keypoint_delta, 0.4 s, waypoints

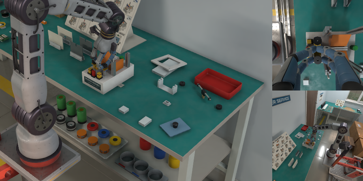R -124 981 1520, -19 97 17, 65 0 76, 0, tips 18 -7 143, 18 3 142, -18 17 145, -18 -17 145. Base. Camera 1100, 1 59 80, 100 -2 0

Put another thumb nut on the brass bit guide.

R500501500481500476520500523t500484503i500520505m500508501r500492501 B500500500
